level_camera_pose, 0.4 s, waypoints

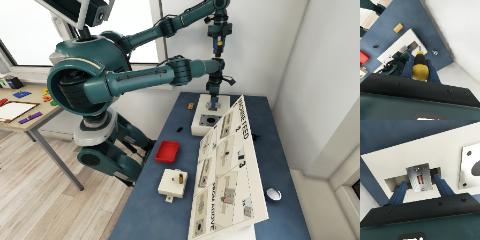R 155 497 779, 0 100 0, -24 0 -97, 70. L 182 256 890, 0 100 1, 90 0 43, 29. Base. Camera 577, -4 62 79, 100 7 0
R539624445500600500476500403070 L546564473500600501590500543029 B500500500

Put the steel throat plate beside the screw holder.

R538626445500600500476500403066 L546564473500600501590500544000
